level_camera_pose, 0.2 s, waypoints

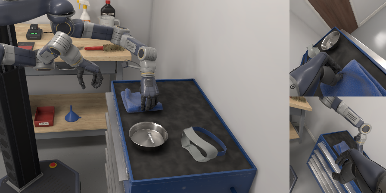R -189 612 1044, 0 100 0, 81 0 59, 29, tips 15 25 125, 21 68 125, 4 69 125, -12 69 121, -27 70 109. L 54 713 1048, -1 100 0, -16 0 99, 3, tips 16 -31 124, 22 -49 125, 4 -49 126, -12 -47 122, -28 -48 109. Camera 740, 4 53 85, 100 -8 0
R453653511500600500581500559029t500500500i500500500m500500500r500500500l500500500 L514678512499600500484500599003t500500500i500500500m500500500r500500500l500500500

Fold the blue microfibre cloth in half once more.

R453653511500600500581500558029t500499500i500501500 L514678512499600500484500599029t500512500i499481500m499477499r500477501l499474500
